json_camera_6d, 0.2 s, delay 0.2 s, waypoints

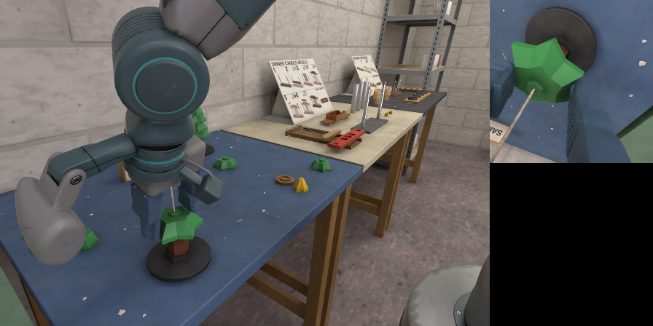R -132 92 409, -23 71 66, -62 41 -67, 58. Camera 1125, 1 -92 -38
{"arm": {"position": [-0.132, 0.092, 0.409], "rotation": [0.747, 0.566, -0.348, -0.622, 0.411, -0.667], "gripper": 0.058}}

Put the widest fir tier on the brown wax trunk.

{"arm": {"position": [-0.130, 0.097, 0.412], "rotation": [0.744, 0.566, -0.356, -0.627, 0.407, -0.664], "gripper": 0.053}}
